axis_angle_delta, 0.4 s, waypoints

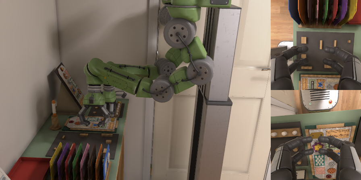R 386 -75 27, -2 0 -100, 6 100 0, 12, tips 18 -15 130, 18 13 130, -18 14 130, -18 -14 130. L 425 186 104, 0 31 -95, 100 0 0, 37, tips 18 27 130, 18 -26 131, -18 -26 131, -18 26 131. Base. Camera 214 1317 727, 3 -93 -37, -100 -4 2

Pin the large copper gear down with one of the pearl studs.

right position: -1.1 -1.5 0.1; rotation: 0.04 -0.17 0.99 34.2; gripper: 1.3; thumb: 0.0 0.0 0.0; index: 0.0 0.1 0.1; middle: 0.0 0.1 0.1; ring: 0.0 -0.1 0.1
left position: 0.0 0.0 0.0; gripper: 3.7; thumb: 0.0 -0.1 0.0; index: 0.0 0.0 0.0; middle: 0.0 -0.1 0.0; ring: 0.0 0.1 0.0
base: 0.0 0.0 0.0
